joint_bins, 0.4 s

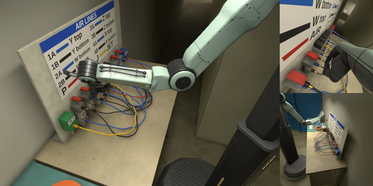R joints -65 28 75 -38 -104 108, 441 473 175, 13 17 -98, 68 -73 -4, 0, tips 22 48 128, 25 62 131, 8 53 86, -13 49 76. Torso joints 843. Base. Camera -246 604 762, 66 -36 -66, -48 -88 0

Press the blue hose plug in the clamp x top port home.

128 129 119 129 135 133 0 128 128 128 128 128 128 128 128 123 128 129 124 128 128 128 128
